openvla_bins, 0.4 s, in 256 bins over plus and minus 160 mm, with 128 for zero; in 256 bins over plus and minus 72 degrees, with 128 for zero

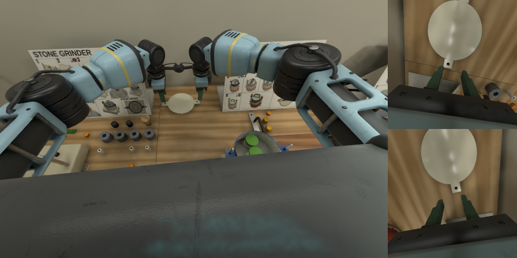R 28 -173 638, 0 49 87, -9 -87 49, 42. L -148 -161 632, 0 50 87, 9 86 -49, 43. Base. Head -6 60. Camera 550, 0 -50 -87

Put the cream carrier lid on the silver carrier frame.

127 129 131 128 128 128 98 127 129 131 128 128 128 99 128 128 128 128 128
